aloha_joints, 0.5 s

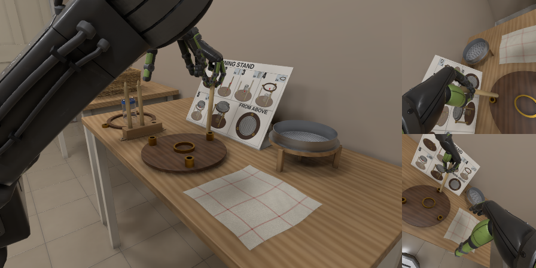R joints 135 29 -92 104 98 -91 75, 421 -65 300, 0 0 -100, 100 0 0, 96, tips 15 -12 123, 21 106 124, 4 106 125, -13 107 122, -28 104 102. L joints 97 12 -49 37 75 -86 -28, 663 115 220, 3 2 -100, -64 77 0, 0, tips 13 -41 123, 22 -47 122, 5 -65 128, -10 -43 57, -21 -41 52. Torso joints 252. Base. Camera 133 -587 395, 53 76 -38, 82 -58 -1
[1.689, 0.209, -0.853, 0.653, 1.301, -1.505, -0.481, 0.00, 0.013, -0.041, 0.123, 0.022, -0.047, 0.122, 0.005, -0.065, 0.128, -0.010, -0.043, 0.057, -0.021, -0.041, 0.052, 2.363, 0.512, -1.598, 1.816, 1.705, -1.584, 1.303, 1.00, 0.015, -0.012, 0.123, 0.021, 0.106, 0.124, 0.004, 0.106, 0.125, -0.013, 0.107, 0.122, -0.028, 0.104, 0.102, 0.252, 0.000, 0.000, 0.000]

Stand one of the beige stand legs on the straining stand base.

[1.626, 0.305, -0.909, 0.913, 1.269, -1.442, -0.392, 0.00, 0.015, -0.045, 0.122, 0.024, -0.054, 0.125, 0.006, -0.052, 0.122, -0.010, -0.043, 0.057, -0.021, -0.042, 0.051, 2.361, 0.513, -1.599, 1.821, 1.703, -1.582, 1.306, 1.00, 0.015, -0.012, 0.123, 0.021, 0.106, 0.124, 0.004, 0.106, 0.125, -0.013, 0.107, 0.122, -0.028, 0.104, 0.102, 0.253, 0.000, 0.000, 0.000]
